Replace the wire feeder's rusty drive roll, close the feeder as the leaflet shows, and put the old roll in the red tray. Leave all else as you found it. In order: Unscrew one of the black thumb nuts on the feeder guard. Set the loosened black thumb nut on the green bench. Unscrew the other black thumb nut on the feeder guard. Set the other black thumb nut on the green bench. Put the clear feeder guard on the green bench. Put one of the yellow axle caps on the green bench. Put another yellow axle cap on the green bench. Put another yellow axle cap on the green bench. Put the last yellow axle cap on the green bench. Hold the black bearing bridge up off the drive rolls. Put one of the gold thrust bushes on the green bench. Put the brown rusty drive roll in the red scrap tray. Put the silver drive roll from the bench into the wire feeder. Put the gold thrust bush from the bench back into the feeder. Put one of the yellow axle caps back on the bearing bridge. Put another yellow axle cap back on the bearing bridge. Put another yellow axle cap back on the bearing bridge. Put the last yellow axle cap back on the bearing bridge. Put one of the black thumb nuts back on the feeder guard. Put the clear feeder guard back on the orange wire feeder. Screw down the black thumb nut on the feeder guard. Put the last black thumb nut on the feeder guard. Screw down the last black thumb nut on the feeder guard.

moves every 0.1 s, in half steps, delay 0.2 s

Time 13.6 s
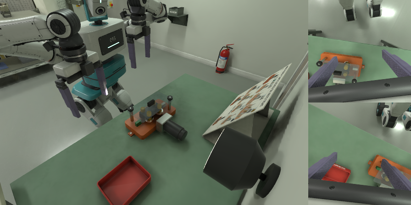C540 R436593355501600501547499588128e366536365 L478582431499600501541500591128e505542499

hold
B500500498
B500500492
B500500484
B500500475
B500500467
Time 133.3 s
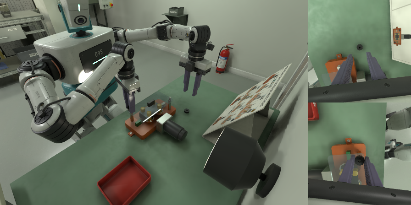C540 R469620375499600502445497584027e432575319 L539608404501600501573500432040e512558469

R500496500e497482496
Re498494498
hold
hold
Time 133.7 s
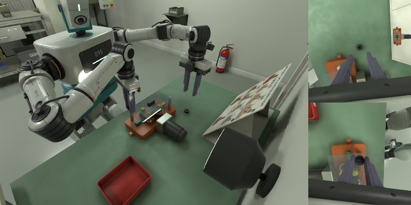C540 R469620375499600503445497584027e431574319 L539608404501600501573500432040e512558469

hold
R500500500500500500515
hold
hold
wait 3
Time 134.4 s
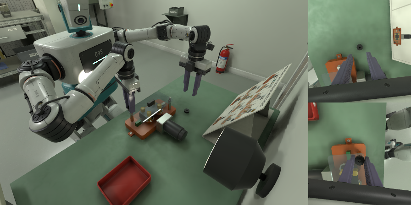C540 R469620375499600503445497584041e431574319 L539608404501600501573500432040e512558469

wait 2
R500500500500526500500
R500500500500574500500
R500500500500606500500
R500500502500616500500
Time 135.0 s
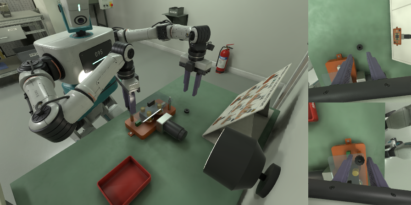C540 R468620375499600503460497591042e431573319 L539608404501600501573500432040e512558469

R500500502502618500500
R500500500502616500500
R500500498502616500500
R500500500502616500500
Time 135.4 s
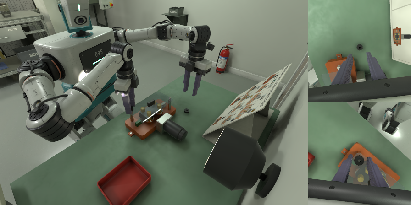C540 R466620378502600502545497589042e430572318 L539608404501600501573500432040e512558469

R500500500500616502500
R500500500500616502500
R502500500502616500500
R500500500502616500500
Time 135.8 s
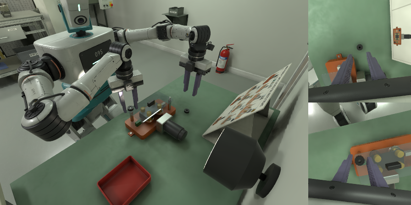C540 R466620381503600500598497520042e430570318 L539608404501600501573500432040e512558469

R500500498500616500500
R500500500500616500500
R500500500500590500500
R500500500500542500500
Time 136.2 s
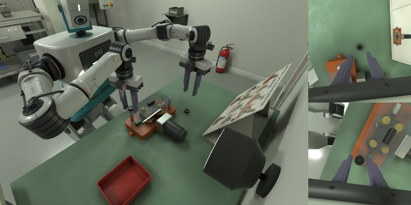C540 R469620383503600498577497436042e429567318 L539608404501600501573500432040e512558469

R500500500500510500500
hold
hold
hold
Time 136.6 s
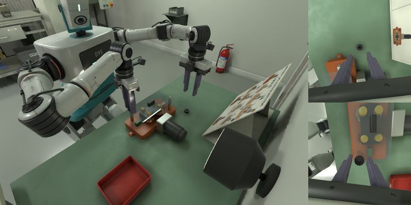C540 R470620383502600497555497416042e430567318 L539608404501600501573500432040e512558469

R500500500500500500496
hold
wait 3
R500500500500500500496
hold
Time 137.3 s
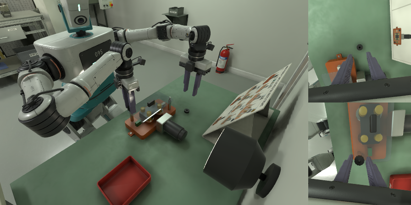C540 R470620383502600497555497416038e430567318 L539608404501600501573500432040e512558469

R500500500500500500496
hold
R500500500500500500496
hold
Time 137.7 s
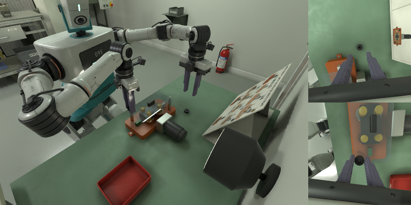C540 R470620383502600497555497416030e430567318 L539608404501600501573500432040e512558469

R500500500500500500496
hold
hold
hold
hold
hold
R500500500500500500505
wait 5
R500500500500474500500
R500500500500430500500
R500500500500402500500
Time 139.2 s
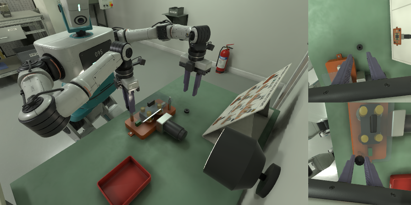C540 R470620384502600498557497418027e430567318 L539608404501600501573500432040e512558469

R500500500500394500500
R500500500500392500500
R500500500500390500500
R500500500500390498500
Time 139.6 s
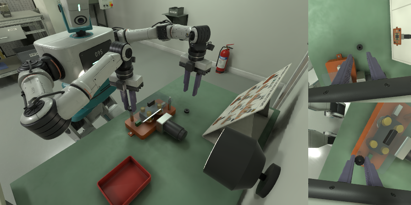C540 R467620383503600500597497478027e430570318 L539608404501600501573500432040e512558469

R500500500500392498500
R500500500500392498500
R500500500500390498500
R500500500500390498500
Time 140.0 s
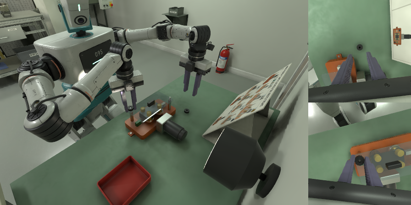C540 R465620380502600502582497557027e430573318 L539608404501600501573500432040e512558469

R500500500500392500500
R500500500500392500500
R500500500500392498500
R500500500500392498500
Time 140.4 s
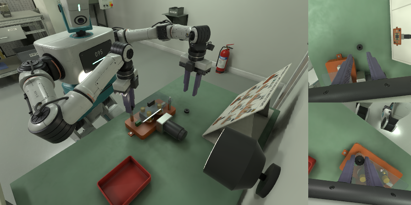C540 R467620376500600503512497599027e431575319 L539608404501600501573500432040e512558469

R500500500500416500500
R500500500500460500500
hold
hold
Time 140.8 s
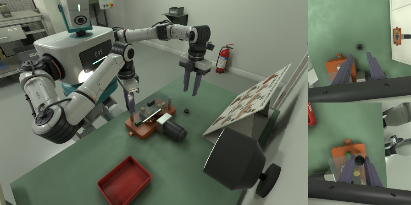C540 R469620375499600503446497584027e432577319 L539608404501600501573500432040e512558469

R500498500e498492498
R500496500e495484495
hold
hold
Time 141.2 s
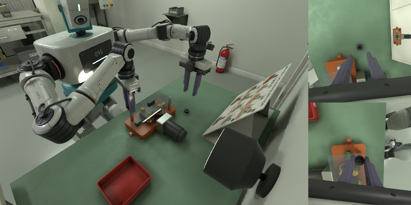C540 R469620375499600503445497584027e431575319 L539607404501600501573500432040e512558469

hold
R500500500500500500515
hold
hold
hold
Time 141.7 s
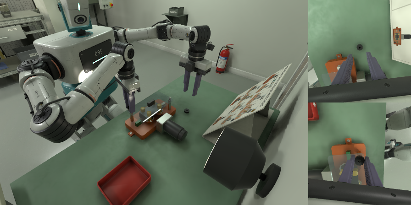C540 R469620375499600503445497584030e431575319 L539608404501600501573500432040e512558469

hold
hold
R500500500500500498500e498490498
Re495480495
R500500500498500498500
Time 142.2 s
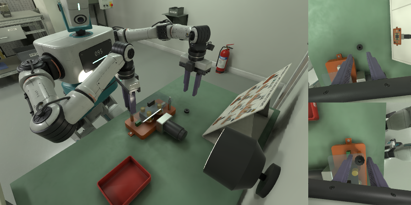C540 R469620375499600503445497584042e431574319 L539608404501600501573500432040e512558469

Re498486498
hold
hold
hold
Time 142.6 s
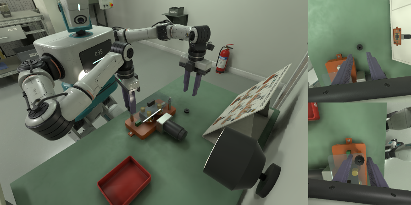C540 R469620375500600501445499584042e431571318 L539608404501600501573500432040e512558469

R500500500500508500500
R500500498500550500500
R500500498500594500500
R500500500500612500500
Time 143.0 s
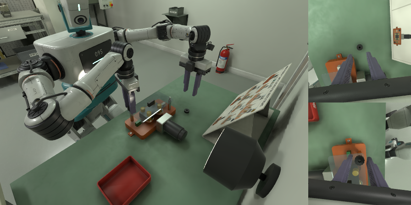C540 R468620375500600502460499592042e430570318 L539608404501600501573500432040e512558469

R500500502500616500500
R500500502502618500500
R500500500502616500500
R500500500500616500500
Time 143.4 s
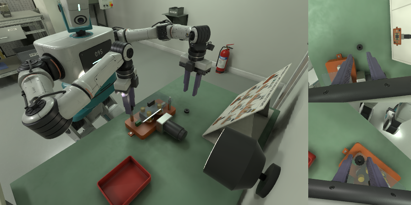C540 R466620378502600501545498589042e430569318 L539608404501600501573500432040e512558469

R500500500500616500500
R500500500502616500500
R500500500502616500500
R500498500500616500500
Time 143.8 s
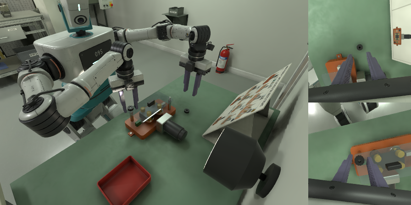C540 R466620381502600500598498520042e429567318 L539608404501600501573500432040e512558469

R500498500500616500500
R500500502502616500500
R500500500502608500500
R500500500500568500500
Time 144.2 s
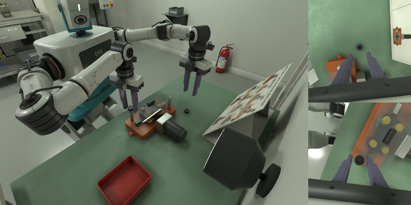C540 R469620384501600499577498436042e429564318 L539608404501600501573500432040e512558469

R500500500500524500500
hold
hold
hold
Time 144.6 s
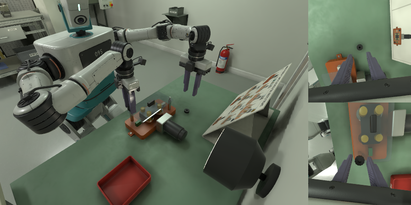C540 R470620384501600499554498416042e429564318 L539608404501600501573500432040e512558469

R500500500500500500496
hold
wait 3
R500500500500498500496
hold
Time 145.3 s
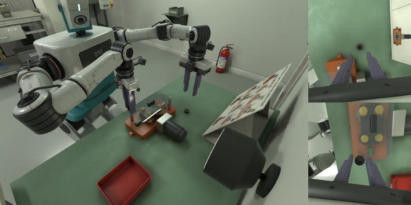C540 R470620384501600499554498416038e429564318 L539608404501600501573500432040e512558469

R500500500500500500496
hold
R500500500500500500496
hold
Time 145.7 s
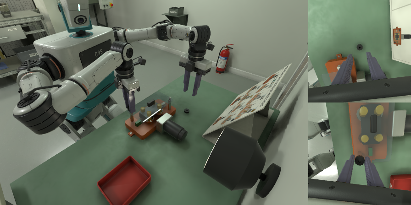C540 R470620384501600499555498416030e429564318 L539608404501600501573500432040e512558469

R500500500500500500496
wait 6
R500500500500476500500
R500500500500430500500
R500500500500400500500
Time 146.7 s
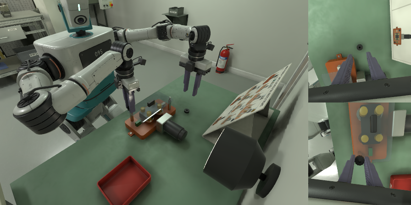C540 R470620384501600499561498421027e429564318 L539608404501600501573500432040e512558469

R500500500500394500500
R500500500500392500500
R500500500500390500500
R500500500498392500500
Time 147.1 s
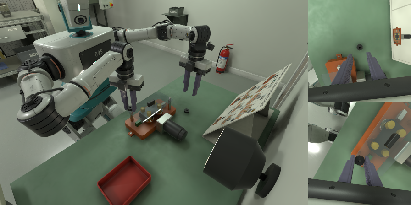C540 R467620382502600500599498488027e429567318 L539608404501600501573500432040e512558469

R500500500500392498500
R500500500500392500500
R500500500500392500500
R500500500500390498500
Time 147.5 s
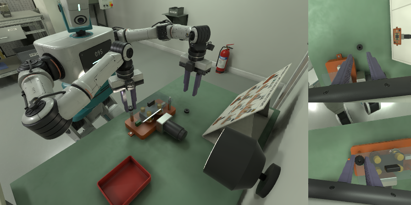C540 R465620379502600501575498566027e430570318 L539608404501600501573500432040e512558469

R500500500498390498500
R500500500500392500500
R500500500500392500500
R500500500498390500500
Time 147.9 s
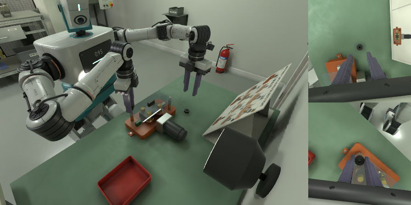C540 R467620376501600502502498600027e431573319 L539608404501600501573500432040e512558469

R500500500500416500500
R500500500500462498500
hold
R500500500500498500500
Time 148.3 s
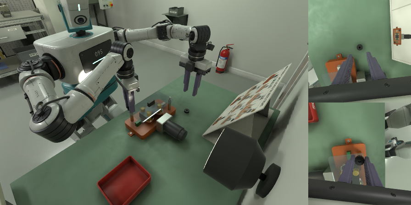C540 R469620375500600502446499584027e431574319 L539608404501600501573500432040e512558469

hold
hold
R500498500e497488496
R500496500e498486498
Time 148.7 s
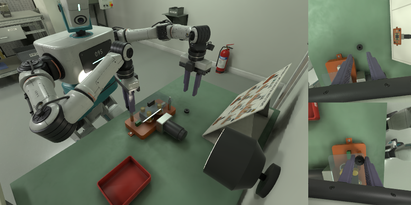C540 R469620375500600502445499583027e431574319 L539608404501600501573500432040e512558469

Re498492498
hold
hold
hold
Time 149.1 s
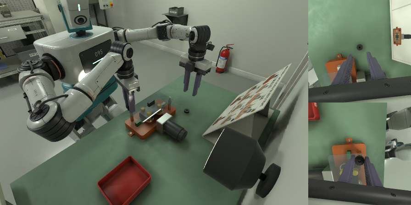C540 R469620375500600502445499583027e431573319 L539608404501600501573500432040e512558469

R500500500500500500515
hold
hold
hold
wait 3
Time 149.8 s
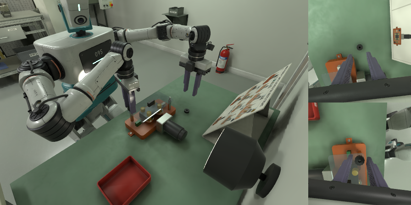C540 R469620375500600502445499584042e431573319 L539608404501600501573500432040e512558469

hold
R500500500500526500500
R500500500500574500500
R500500500500606500500
R500500500500616500500
R500500500502618500500
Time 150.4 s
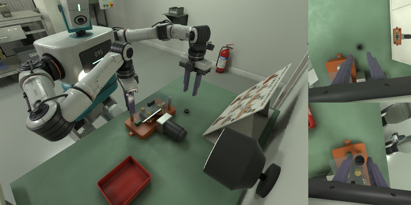C540 R468620376501600502479499598042e431572318 L539608404501600501573500432040e512558469

R500500500502616500500
R500500500500616500500
R500500500500616500500
R500500500502616500500
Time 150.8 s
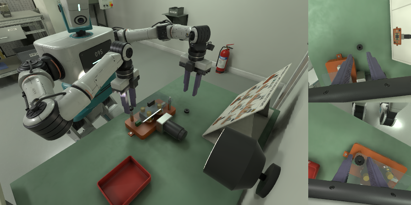C540 R465620378502600501564498577042e430570318 L539608404501600501573500432040e512558469

R500500500502616500500
R500500500502616500500
R500500500502616500500
R500500500502616502500
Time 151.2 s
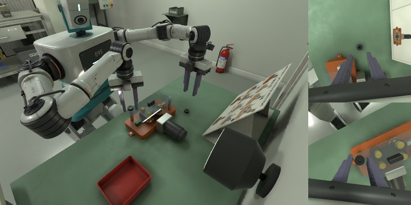C540 R466620382502600499600498499042e430568318 L539608404501600501573500432040e512558469

R500500500500616502500
R500500500500590500500
R500500500500542498500
R500500500500510500500
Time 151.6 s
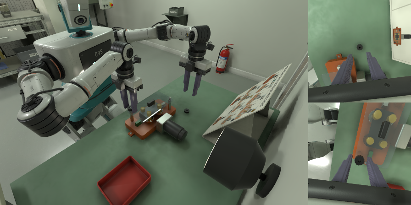C540 R470620384500600498564498423042e429566318 L539608404501600501573500432040e512558469

hold
hold
hold
R500500500500500500496
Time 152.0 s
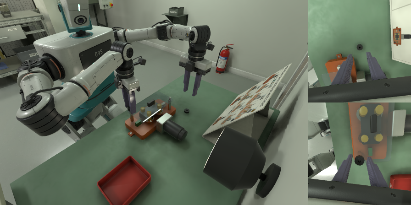C540 R470620384500600498555498416042e429566318 L539608404501600501573500432040e512558469

hold
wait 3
R500500500500500500496
hold
R500500500500500500496
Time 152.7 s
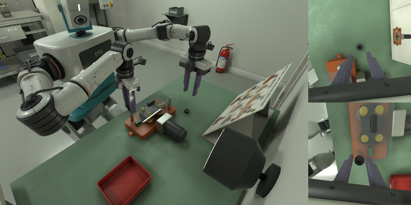C540 R470620384500600498555498417034e429566318 L539608404501600501573500432040e512558469

hold
R500500500500500500496
hold
R500500500500500500496
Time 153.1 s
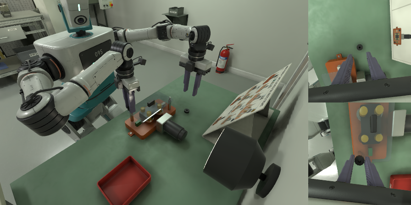C540 R470620384500600498555498417027e429566318 L539608404501600501573500432040e512558469

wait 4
R500500500500500500505
hold
hold
R500500500500476500500
R500500500500430500500
R500500500500400500500
R500500500500392500500
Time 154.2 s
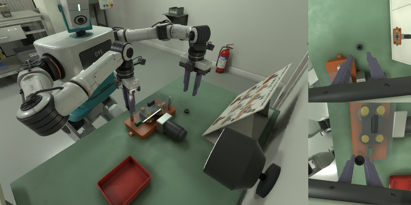C540 R469620384501600498567498426027e429567318 L539608404501600501573500432040e512558469

R500500500500392500500
R500500500500392498500
R500500500500392498500
R500500500500392500500
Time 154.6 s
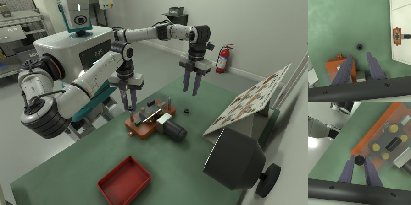C540 R466620382502600499600498499027e430570318 L539608404501600501573500432040e512558469

R500500500500390500500
R500500500500390498500
R500500500500392498500
R500500500500392498500
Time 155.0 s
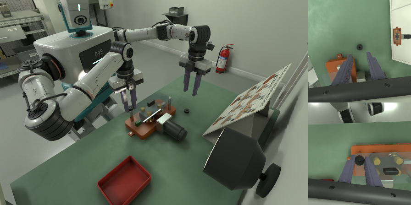C540 R465620379502600501567498574027e431572318 L539608404501600501573500432040e512558469

R500500500500392500500
R500500500500392500500
R500500500500390498500
R500500500498416498500
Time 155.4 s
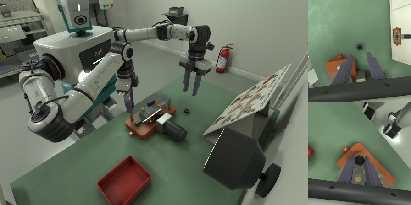C540 R467620376501600502491498600027e431575319 L539608404501600501573500432040e512558469

R500500500500460500500
R500500500500490500500
hold
hold
